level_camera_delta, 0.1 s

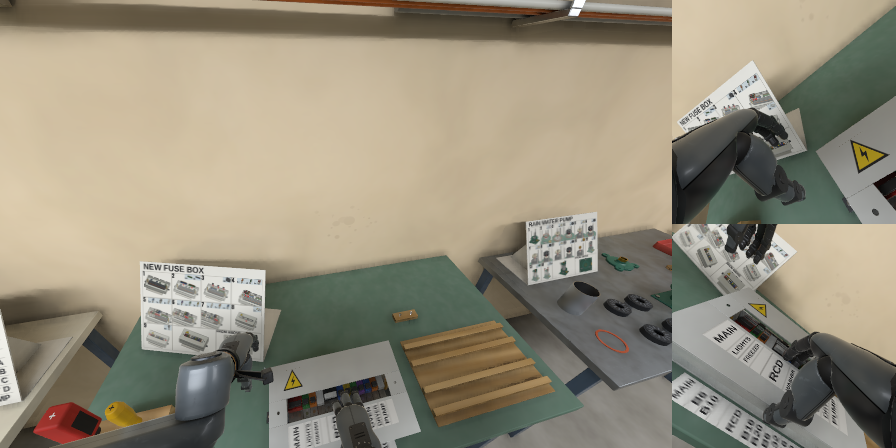R 21 680 156, -5 98 19, -22 -20 95, 69, tips 17 4 124, 28 90 125, 6 89 124, -17 91 121. L -211 594 256, 0 100 0, 22 0 -98, 70, tips 17 -4 124, 28 -90 125, 6 -90 125, -16 -90 121. Base. Head -14 34. Camera 1616, 0 56 83, 100 0 0

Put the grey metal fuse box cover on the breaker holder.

R500506499501500500485t503541493i498477499m500489498r500494500 L500500500500500500501t500500500i500500500m500500500r500500500 B500500500 E500500
